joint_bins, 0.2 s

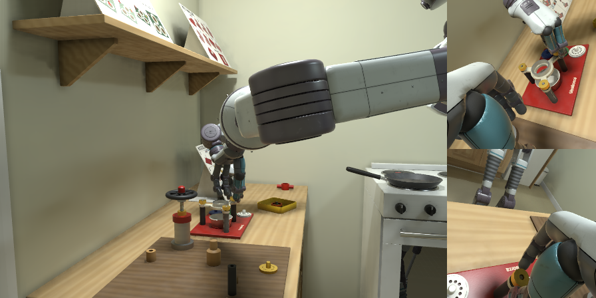R joints 93 29 -90 56 116 -97 -121, 754 -196 112, 0 0 -100, -85 53 0, 16, tips 22 32 153, 23 83 154, 9 55 82. L joints 95 45 -91 112 57 -54 38, 676 48 189, 0 0 -100, -80 60 0, 49, tips 21 -23 153, 30 -93 155, 6 -93 154. Torso joints 521. Base. Camera 282 1089 457, 37 -92 -12, -93 -37 -1

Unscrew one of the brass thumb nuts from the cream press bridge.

128 129 129 129 129 130 131 42 128 129 128 128 128 128 128 127 132 128 128 128 128 128 128 128 106 128 128 128 128 128 128 128 128 128 128 128 128 128
